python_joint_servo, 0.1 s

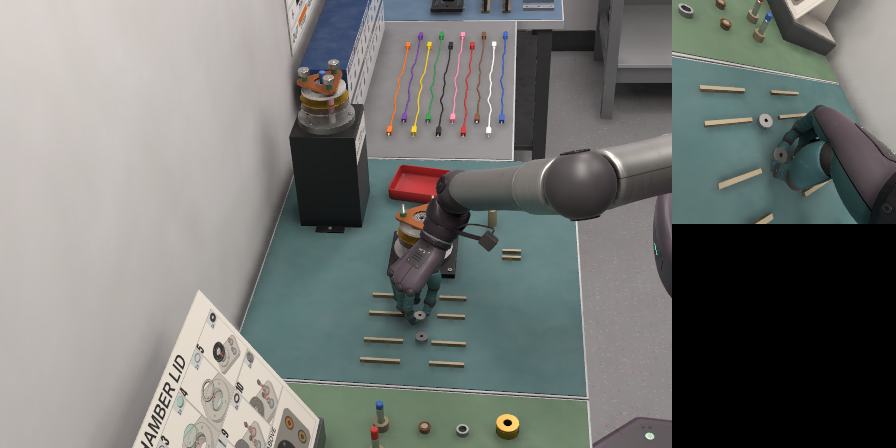R joints -48 76 -60 102 120 71 -117, 549 130 16, 0 0 -100, 62 79 0, 6, tips 15 32 124, 16 62 125, 6 44 71, -10 40 63, -21 39 57. Torso joints 754. Base. Camera 308 1378 1180, 23 -77 -60, -97 -23 -8
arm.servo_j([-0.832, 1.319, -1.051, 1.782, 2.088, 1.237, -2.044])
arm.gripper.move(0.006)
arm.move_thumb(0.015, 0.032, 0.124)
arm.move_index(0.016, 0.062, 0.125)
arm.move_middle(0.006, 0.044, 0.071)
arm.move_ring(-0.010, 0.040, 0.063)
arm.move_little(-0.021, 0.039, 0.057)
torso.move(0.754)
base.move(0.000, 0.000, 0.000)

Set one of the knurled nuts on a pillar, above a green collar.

arm.gripper.move(0.000)
arm.move_thumb(0.016, 0.043, 0.121)
arm.move_index(0.017, 0.052, 0.122)
arm.move_middle(0.006, 0.044, 0.069)
arm.move_ring(-0.010, 0.040, 0.060)
arm.move_little(-0.020, 0.040, 0.055)
